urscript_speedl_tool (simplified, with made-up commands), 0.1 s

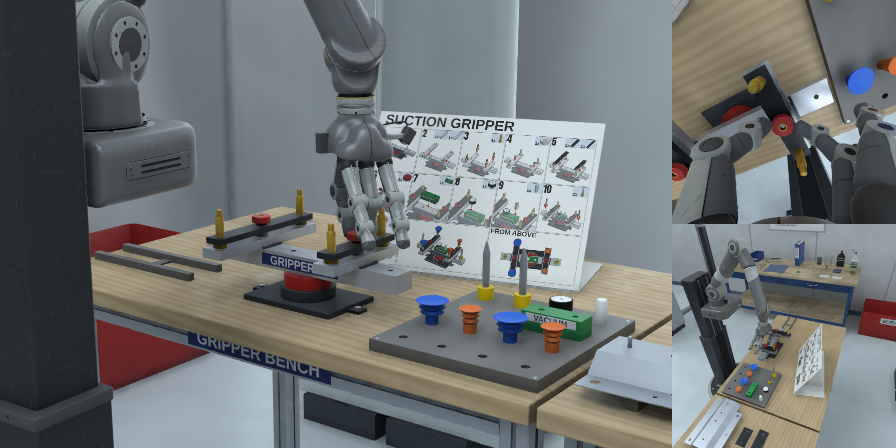R 31 415 1697, 1 100 -3, 39 -3 -92, 31, tips 0 -29 176, 30 99 175, 0 24 177, -30 109 170. Base. Camera 555, 0 24 97, 100 1 0

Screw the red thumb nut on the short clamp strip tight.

speedl(in_tool([0.005, -0.005, 0.009, -0.01, 0.08, -2.21]), a=5)
rq_move(205)
set_thumb([0.000, 0.000, 0.000])
set_index([0.000, 0.000, 0.000])
set_middle([0.000, 0.000, 0.000])
set_ring([0.000, 0.000, 0.000])
set_base([0.000, 0.000, 0.00])
